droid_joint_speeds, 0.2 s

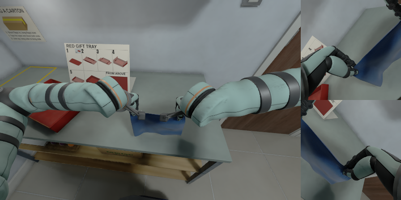R joints 108 52 -85 130 91 -99 133, 440 -50 955, 0 0 -100, 100 7 0, 0, tips 13 27 104, 18 38 104, 5 41 105. L joints 77 59 -54 137 95 -120 125, 438 118 957, 0 0 -100, -100 7 0, 0, tips 12 -30 105, 18 -42 105, 2 -42 105. Torso joints 193. Base. Head 8 36. Camera 178 12 1312, 67 11 -73, 14 -99 -3

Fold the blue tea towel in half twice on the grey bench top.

[-0.16, -0.04, -0.03, -0.16, -0.20, 0.09, -0.15, 1.00, 0.000, 0.000, 0.000, 0.000, 0.000, 0.000, 0.000, 0.000, 0.000, -0.18, -0.09, 0.00, -0.17, -0.28, 0.12, -0.23, 1.00, 0.000, 0.000, 0.000, 0.000, 0.000, 0.000, 0.000, 0.000, 0.000, 0.000, 0.000, 0.000, 0.00, 0.00, 0.00]
